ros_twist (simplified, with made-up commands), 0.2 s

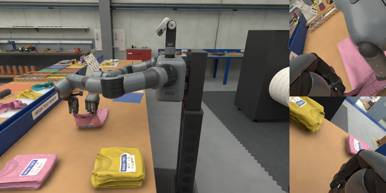R 494 160 138, 1 0 -100, 14 99 0, 0, tips 17 43 121, 24 56 125, 6 56 124, -13 51 121. L 617 169 132, 0 0 -100, -25 97 0, 0, tips 17 -46 120, 24 -56 124, 6 -55 124, -13 -52 121. Base. Camera 93 1118 606, 9 -93 -35, -99 -10 1

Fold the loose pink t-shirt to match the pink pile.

right_twist: {linear: {x: 0.007, y: -0.114, z: 0.067}, angular: {x: 0.00, y: 0.00, z: 0.00}}
right_gripper: {position: 0.000}
right_thumb: {thumb_x: 0.000, thumb_y: 0.000, thumb_z: 0.000}
right_index: {index_x: 0.000, index_y: 0.000, index_z: 0.000}
right_middle: {middle_x: 0.000, middle_y: 0.000, middle_z: 0.000}
right_ring: {ring_x: 0.000, ring_y: 0.000, ring_z: 0.000}
left_twist: {linear: {x: 0.008, y: -0.103, z: 0.073}, angular: {x: 0.00, y: 0.00, z: 0.00}}
left_gripper: {position: 0.000}
left_thumb: {thumb_x: 0.000, thumb_y: 0.000, thumb_z: 0.000}
left_index: {index_x: 0.000, index_y: 0.000, index_z: 0.000}
left_middle: {middle_x: 0.000, middle_y: 0.000, middle_z: 0.000}
left_ring: {ring_x: 0.000, ring_y: 0.000, ring_z: 0.000}
cmd_vel: {linear: {x: 0.000, y: 0.000}, angular: {z: 0.00}}
